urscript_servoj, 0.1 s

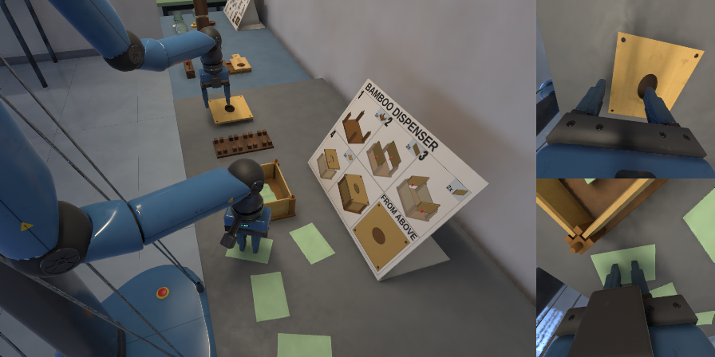R joints -19 -5 87 0 -82 -39, 374 -111 13, 0 0 -100, 85 -52 0, 22. L joints 37 19 65 0 -84 -131, 447 496 56, 0 0 -100, 100 -6 0, 68. Torso joints 797. Base. Camera 262 -542 657, 25 68 -69, 94 -35 0
servoj([-0.3397, -0.0937, 1.5271, 0.0024, -1.4357, -0.6855]) # right
rq_move(196) # right
servoj([0.6532, 0.3240, 1.1411, 0.0012, -1.4670, -2.2794]) # left
rq_move(71) # left
set_torso([0.797])
set_base([0.000, 0.000, 0.0000])

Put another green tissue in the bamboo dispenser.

servoj([-0.3420, -0.0933, 1.5227, 0.0025, -1.4331, -0.6833]) # right
rq_move(255) # right
servoj([0.6529, 0.3247, 1.1398, 0.0011, -1.4666, -2.2791]) # left
set_base([0.000, 0.000, 0.0001])
